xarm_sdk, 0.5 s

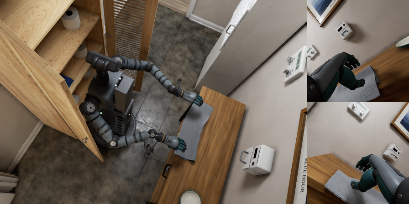R -581 -245 906, -71 -5 -70, -70 -4 71, 46, tips 15 16 124, 21 77 125, 4 78 125, -12 78 122, -28 80 109. L -585 141 898, -71 -4 -70, 70 4 -71, 46, tips 14 -16 124, 21 -77 125, 4 -78 126, -12 -78 121, -27 -80 109. Camera -346 549 2402, 4 -39 -92, -91 -39 13
right.set_servo_cartesian([-581.1, -245.0, 905.7, 134.4, -0.1, -86.3])
right.set_gripper_position(411)
right.move_thumb(14.8, 16.2, 124.3)
right.move_index(21.2, 77.4, 125.2)
right.move_middle(3.9, 77.8, 125.1)
right.move_ring(-12.3, 78.4, 121.9)
right.move_little(-27.8, 80.3, 109.1)
left.set_servo_cartesian([-585.1, 141.5, 898.3, -134.7, -0.1, 93.0])
left.set_gripper_position(407)
left.move_thumb(14.4, -16.4, 124.4)
left.move_index(21.3, -77.2, 125.2)
left.move_middle(3.9, -77.6, 125.6)
left.move_ring(-12.4, -77.9, 121.3)
left.move_little(-27.5, -80.1, 109.1)

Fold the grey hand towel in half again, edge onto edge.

right.set_servo_cartesian([-557.5, -152.5, 871.2, 131.2, -0.2, -90.7])
right.set_gripper_position(415)
right.move_thumb(14.8, 16.0, 124.3)
right.move_middle(4.0, 77.7, 125.1)
right.move_ring(-12.3, 77.9, 121.9)
right.move_little(-27.7, 80.0, 109.1)
left.set_servo_cartesian([-558.7, 134.6, 867.8, -132.1, 0.1, 89.8])
left.set_gripper_position(406)
left.move_thumb(14.5, -16.1, 124.4)
left.move_index(21.3, -77.3, 125.2)
left.move_middle(3.9, -77.7, 125.6)
left.move_ring(-12.4, -78.1, 121.4)
left.move_little(-27.5, -80.3, 109.1)
